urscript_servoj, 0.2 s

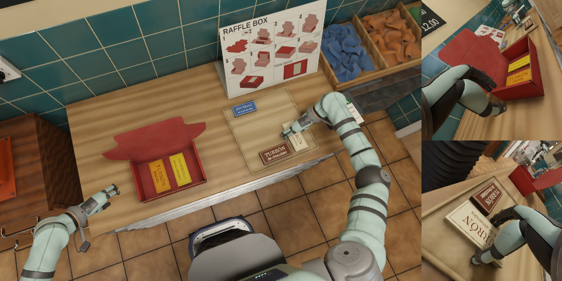R joints 36 56 -26 60 134 -107 -64, 459 -403 19, 0 0 -100, -6 100 0, 71, tips 13 -3 104, 17 81 105, 3 81 106. L joints 12 82 -16 112 127 -49 -32, 422 306 152, 15 -22 -97, -54 80 -26, 35, tips 12 -16 104, 18 -63 105, 3 -64 105. Torso joints 309. Base. Camera 251 31 1010, 28 -10 -95, -33 -94 1
servoj([0.6225, 0.9833, -0.4575, 1.0540, 2.3412, -1.8678, -1.1128]) # right
rq_move(29) # right
set_thumb([0.013, -0.003, 0.104]) # right
set_index([0.017, 0.081, 0.105]) # right
set_middle([0.003, 0.081, 0.106]) # right
servoj([0.2145, 1.4305, -0.2770, 1.9517, 2.2095, -0.8630, -0.5535]) # left
rq_move(144) # left
set_thumb([0.012, -0.016, 0.104]) # left
set_index([0.018, -0.063, 0.105]) # left
set_middle([0.003, -0.064, 0.105]) # left
set_torso([0.309])
set_base([0.000, 0.000, 0.0000])

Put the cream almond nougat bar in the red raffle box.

rq_move(66) # right
set_thumb([0.013, 0.006, 0.104]) # right
set_index([0.018, 0.073, 0.105]) # right
set_middle([0.003, 0.073, 0.106]) # right
